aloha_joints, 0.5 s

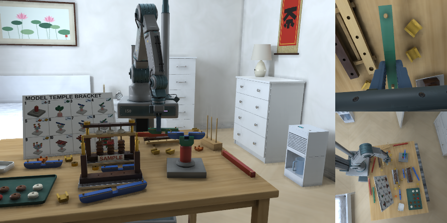R joints -10 32 7 131 -13 17 -63, 417 102 869, 1 0 -100, 100 2 1, 17. Torso joints 560. Base. Camera 1716 80 1217, -98 5 -20, 5 100 1
[-0.166, 0.550, 0.128, 2.293, -0.230, 0.304, -1.096, 0.16, 0.560, 0.000, 0.000, 0.000]

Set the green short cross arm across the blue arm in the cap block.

[-0.191, 0.389, 0.111, 2.208, -0.086, 0.547, -0.872, 0.10, 0.560, 0.000, 0.000, 0.000]
